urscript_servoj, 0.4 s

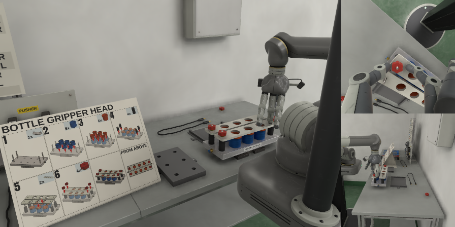R joints 111 70 109 130 -98 110 -134, 340 -227 130, 0 0 -100, -51 86 0, 39, tips 0 -32 176, 30 124 157, 0 30 178, -30 124 157. Torso joints 732. Base. Camera -268 625 524, 80 -48 -36, -53 -85 -4
servoj([1.9414, 1.2149, 1.9055, 2.2770, -1.7060, 1.9246, -2.3309])
rq_move(190)
set_thumb([0.000, -0.032, 0.176])
set_index([0.030, 0.124, 0.157])
set_middle([0.000, 0.030, 0.178])
set_ring([-0.030, 0.124, 0.157])
set_torso([0.732])
set_base([0.000, 0.000, 0.0000])

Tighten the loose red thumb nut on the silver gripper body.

servoj([1.9416, 1.2142, 1.9068, 2.2770, -1.7055, 1.9255, -2.3238])
rq_move(207)
set_thumb([0.000, -0.027, 0.176])
set_middle([0.000, 0.025, 0.178])
set_ring([-0.030, 0.124, 0.158])
set_base([0.000, 0.000, -0.0002])
